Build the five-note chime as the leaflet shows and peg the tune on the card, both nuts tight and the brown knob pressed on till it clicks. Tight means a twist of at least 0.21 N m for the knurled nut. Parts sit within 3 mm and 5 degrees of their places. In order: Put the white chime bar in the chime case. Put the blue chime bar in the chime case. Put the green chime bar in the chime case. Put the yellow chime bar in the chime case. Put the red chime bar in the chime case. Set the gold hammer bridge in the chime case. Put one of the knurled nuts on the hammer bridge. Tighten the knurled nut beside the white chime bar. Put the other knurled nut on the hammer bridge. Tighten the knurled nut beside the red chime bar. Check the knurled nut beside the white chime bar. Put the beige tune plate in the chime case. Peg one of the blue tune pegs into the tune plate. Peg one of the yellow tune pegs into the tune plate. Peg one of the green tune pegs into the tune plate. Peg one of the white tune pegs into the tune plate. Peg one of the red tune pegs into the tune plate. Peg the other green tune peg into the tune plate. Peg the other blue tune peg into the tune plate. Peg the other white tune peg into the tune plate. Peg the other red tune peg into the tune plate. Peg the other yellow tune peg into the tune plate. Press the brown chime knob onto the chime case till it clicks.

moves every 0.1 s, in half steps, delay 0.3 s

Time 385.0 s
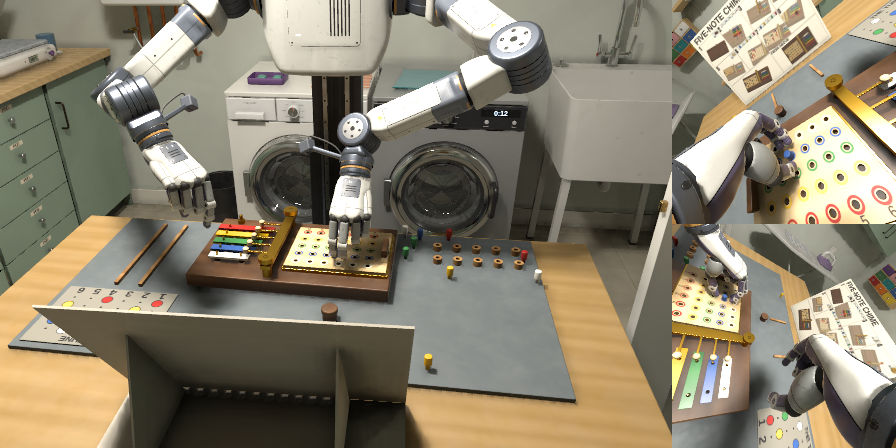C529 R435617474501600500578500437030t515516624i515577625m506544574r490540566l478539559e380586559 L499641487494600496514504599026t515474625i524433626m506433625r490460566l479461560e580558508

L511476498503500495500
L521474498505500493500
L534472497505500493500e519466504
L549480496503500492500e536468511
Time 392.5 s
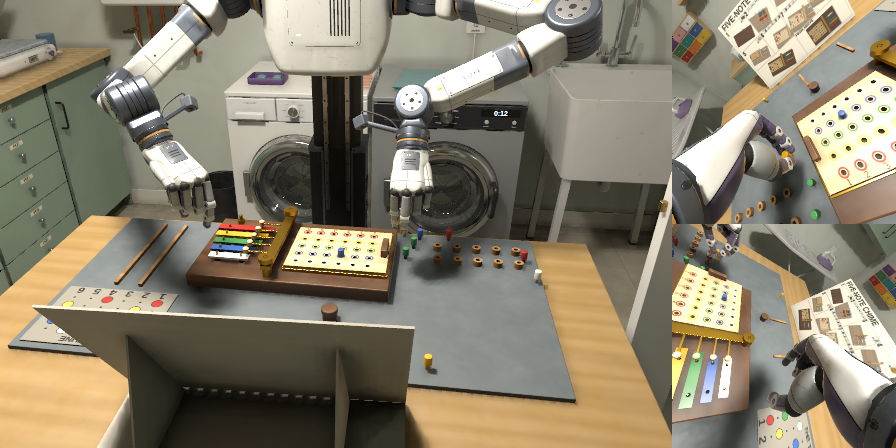C529 R435617474501600500578500437030t515516624i515577625m506544574r490540566l478539559e380586559 L529631491500600500514500599004t515466624i523449625m506444625r490458557l478458551e608547523

L449526521e448534473
L465530515e460530484
L479530510e474524492
L488522506e485516497
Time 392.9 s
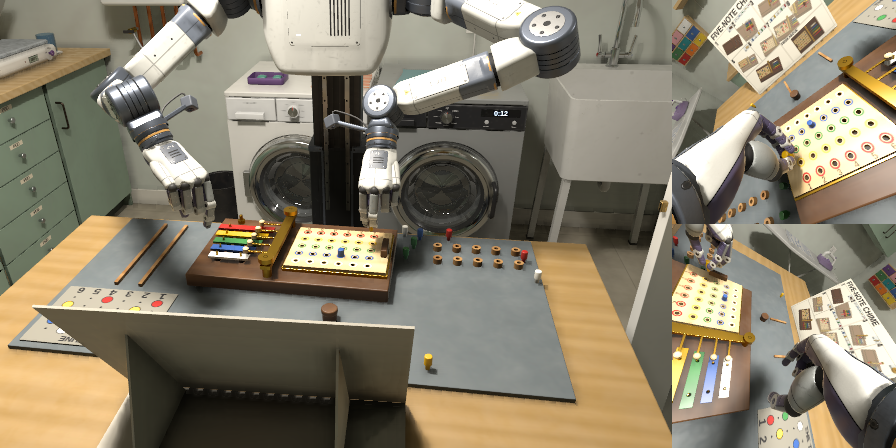C529 R435617474501600500578500437030t515516624i515577625m506544574r490540566l478539559e380586559 L513633498500600500514500599004t515466624i523449625m506444625r490458557l478458551e595553514

L493516503e492512497
L496508502
hold
L500500500
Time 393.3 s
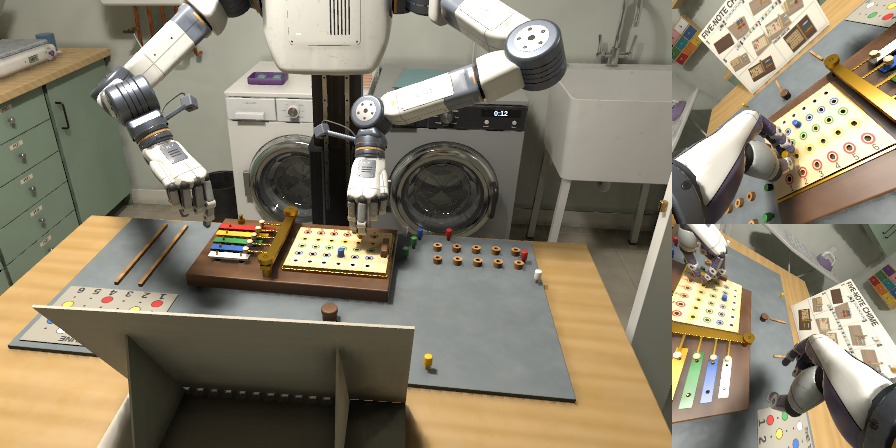C529 R435617474501600500578500437030t515516624i515577625m506544574r490540566l478539559e380585559 L509638500500600500514500599004t515466624i523449625m506444625r490458557l478458551e589558512

hold
hold
L500500500
hold
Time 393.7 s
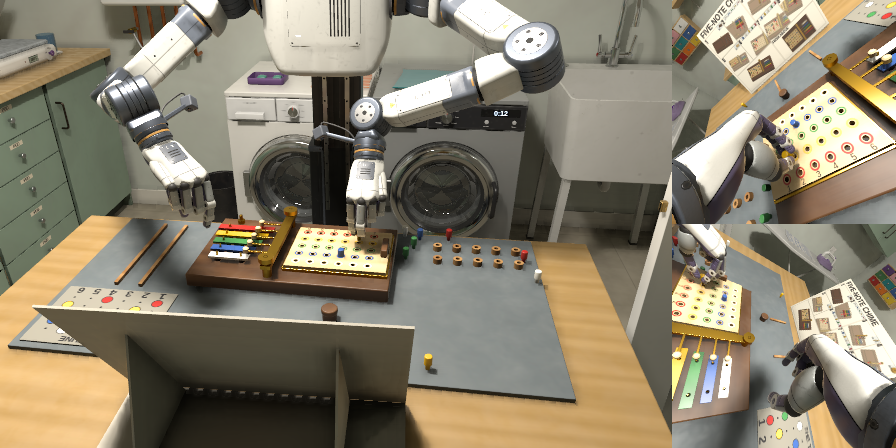C529 R435617474501600500578500437030t515516624i515577625m506544574r490540566l478539559e379586559 L508639500500600500514500599004t515466624i523449625m506444625r490458557l478458551e588559511

L498500499501500498500
L497500498505500493500t499493498i500501499r500499500
L495502497507500490500
L495504497505500489500
L497504498504500491500
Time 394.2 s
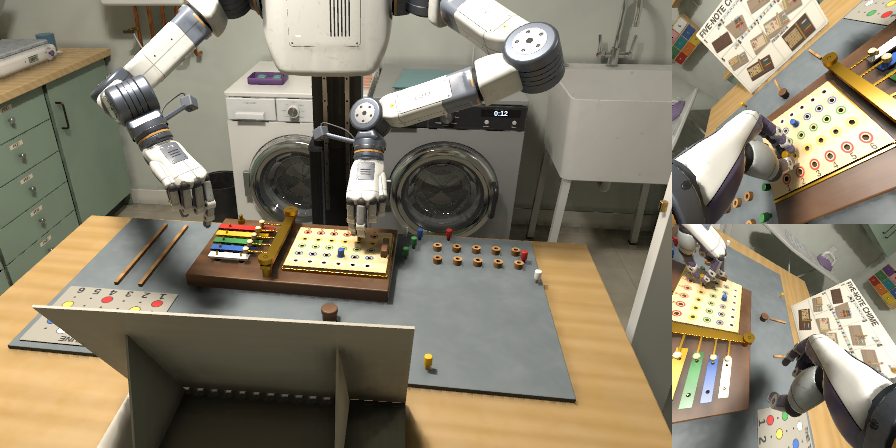C529 R435617474501600500578500437030t515516624i515577625m506544574r490540566l478539559e379586559 L508639500501600500514500599004t515466624i523449625m506444625r490458557l478458551e588559511

L500504497503500492500
L501504498
L500504500
L500504500
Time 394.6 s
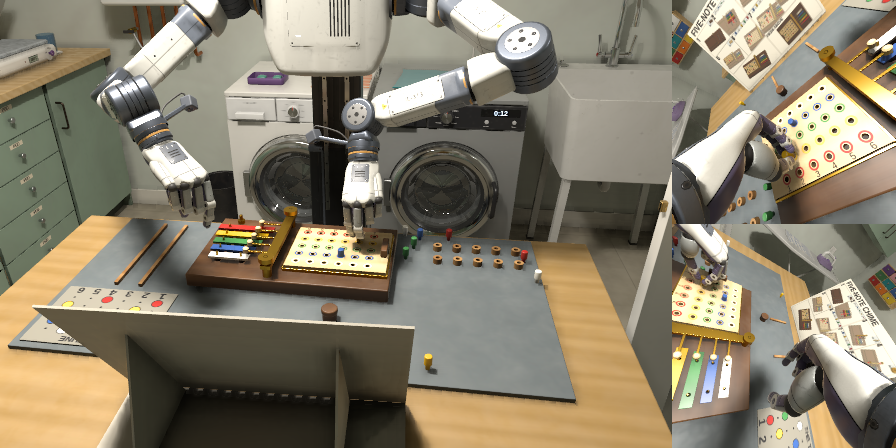C529 R435617474501600500578500437030t515516624i515577625m506544574r490540566l478539559e379586559 L508640500508600504514495599004t515466624i524449625m506444625r490457557l478458551e584558509

L500506500
L500506500
L500506500
L500506500
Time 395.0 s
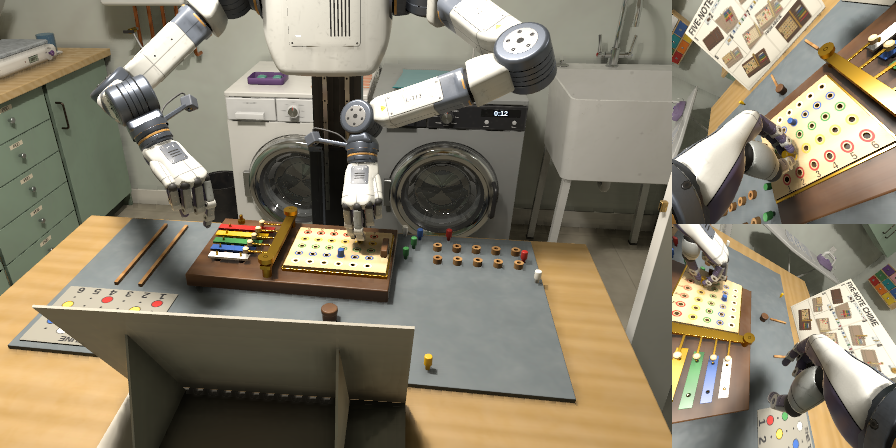C529 R435617474501600500578500437030t515516624i515577625m506544574r490540566l478539559e380586559 L508640499509599504514494599004t515466624i524449625m506444625r490457557l478458551e583559509

L500508500
L500508500m500506497
L500506500
L500504500
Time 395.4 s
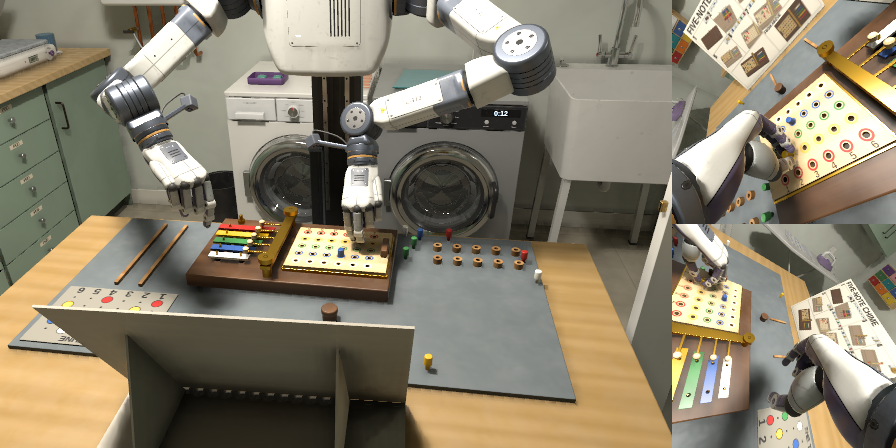C529 R435617474501600500578500437030t515516624i515577625m506544574r490540566l478539559e379586559 L508642499509599504514494599004t515466624i524449625m506444625r490457557l478458551e583559509

L500504500
L500504500
hold
hold
